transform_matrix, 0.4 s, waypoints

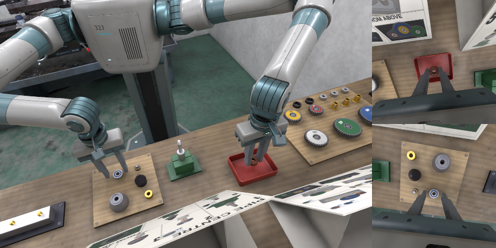R 550 13 41, 0 0 -100, 34 -94 0, 50. L 530 460 57, 0 0 -100, 31 -95 0, 30. Base. Camera 917 305 644, -68 -8 -73, -2 100 -8
right matrix: 0.939 0.343 -0.003 0.550 0.343 -0.939 0.000 0.013 -0.003 -0.001 -1.000 0.041; gripper: 0.050
left matrix: 0.951 0.309 0.004 0.530 0.309 -0.951 0.000 0.460 0.003 0.001 -1.000 0.057; gripper: 0.030
base: 0.000 0.000 0.000

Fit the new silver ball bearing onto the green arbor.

right matrix: 0.939 0.343 0.004 0.552 0.343 -0.939 0.001 0.015 0.004 0.001 -1.000 0.025
left matrix: 0.951 0.309 0.000 0.530 0.309 -0.951 0.000 0.461 0.000 0.000 -1.000 0.017; gripper: 0.020
